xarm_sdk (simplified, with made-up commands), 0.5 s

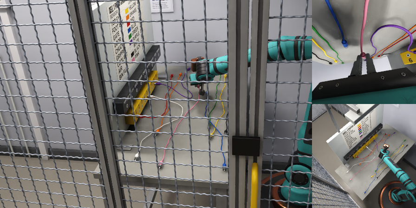R 642 -86 62, 51 -54 -67, 73 69 0, 13. Camera -253 1452 901, 54 -70 -47, -82 -57 -9
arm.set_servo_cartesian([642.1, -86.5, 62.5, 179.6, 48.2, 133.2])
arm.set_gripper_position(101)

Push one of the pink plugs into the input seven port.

arm.set_servo_cartesian([648.3, -72.0, 90.6, 179.7, 48.0, 158.5])
arm.set_gripper_position(0)
